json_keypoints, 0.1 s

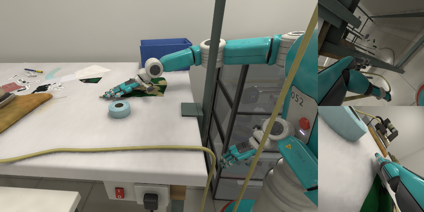R 578 -149 759, 28 9 -96, 91 28 29, 19, tips 37 69 49, 18 95 64, 4 101 68, -12 96 64, -26 81 56. L 207 -7 631, 0 0 -100, -100 0 0, 63, tips 10 8 81, 14 -69 82, 3 -70 83, -8 -70 80, -19 -69 68. Camera 398 357 1058, 9 -85 -52, -100 -9 -3
{"right": {"points": [544.7, -159.8, 874.1, 560.2, -154.9, 753.6, 596.1, -143.8, 765.0], "thumb": [36.7, 68.5, 49.2], "index": [17.8, 94.8, 63.9], "middle": [3.5, 100.7, 68.0], "ring": [-12.1, 96.2, 63.9], "little": [-26.1, 81.1, 56.4]}, "left": {"points": [208.0, -7.7, 751.4, 165.8, -7.2, 631.6, 249.2, -7.1, 631.2], "thumb": [9.9, 7.6, 81.3], "index": [13.9, -69.4, 82.1], "middle": [2.7, -69.7, 82.7], "ring": [-8.3, -70.2, 80.2], "little": [-18.6, -68.7, 67.6]}}

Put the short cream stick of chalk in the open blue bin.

{"right": {"points": [536.2, -150.3, 875.6, 549.1, -145.5, 754.8, 584.9, -133.3, 765.5], "thumb": [36.4, 68.6, 49.0], "index": [17.8, 95.0, 63.6], "middle": [2.3, 101.5, 66.3], "ring": [-11.1, 97.7, 60.4], "little": [-26.1, 81.2, 56.3]}, "left": {"points": [208.0, -7.8, 751.6, 165.8, -7.3, 631.8, 249.2, -7.2, 631.5]}}
